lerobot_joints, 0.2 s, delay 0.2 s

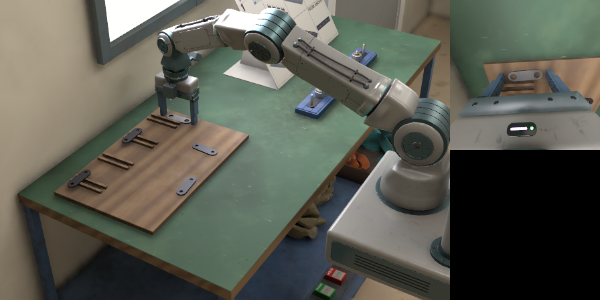R joints -7 62 -24 59 25 64 71, 732 -42 25, 0 1 -100, -100 -5 0, 88. Torso joints 495. Base. Camera -254 1257 1058, 44 -69 -58, -85 -53 -2
{"j1.pos": -7.5, "j2.pos": 62.1, "j3.pos": -24.5, "j4.pos": 58.6, "j5.pos": 24.6, "j6.pos": 63.7, "j7.pos": 71.0, "grip.pos": 80, "t1.pos": 494.5, "forward.pos": 0.0, "left.pos": 0.0, "turn_left.pos": 0.0}

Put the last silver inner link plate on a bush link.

{"j1.pos": -7.4, "j2.pos": 62.3, "j3.pos": -24.4, "j4.pos": 58.6, "j5.pos": 24.6, "j6.pos": 63.6, "j7.pos": 71.0, "grip.pos": 58, "t1.pos": 494.5, "forward.pos": 0.1, "left.pos": 0.0, "turn_left.pos": 0.0}
